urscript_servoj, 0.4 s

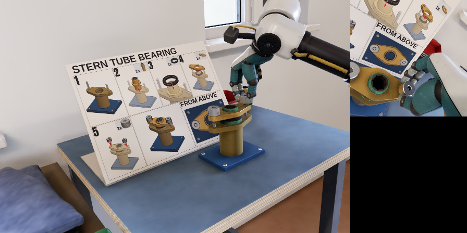R joints -4 12 121 -16 -92 46, 377 -349 144, 0 -1 -100, 68 -74 0, 19, tips 15 29 124, 24 63 125, 6 64 125, -10 40 59, -21 40 54. Torso joints 457. Base. Camera 246 401 383, 37 -86 -34, -93 -37 -9
servoj([-0.0629, 0.2117, 2.1071, -0.2814, -1.6120, 0.8105])
rq_move(203)
set_thumb([0.015, 0.029, 0.124])
set_index([0.024, 0.063, 0.125])
set_middle([0.006, 0.064, 0.125])
set_ring([-0.010, 0.040, 0.059])
set_little([-0.021, 0.040, 0.054])
set_torso([0.457])
set_base([0.000, 0.000, 0.0000])

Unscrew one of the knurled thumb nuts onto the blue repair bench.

servoj([-0.1624, 0.3929, 2.1836, -0.0075, -1.4780, 0.6846])
rq_move(243)
set_thumb([0.016, 0.043, 0.120])
set_index([0.023, 0.055, 0.123])
set_middle([0.006, 0.057, 0.123])
set_ring([-0.010, 0.041, 0.057])
set_little([-0.021, 0.040, 0.052])
set_base([0.000, 0.000, 0.0001])
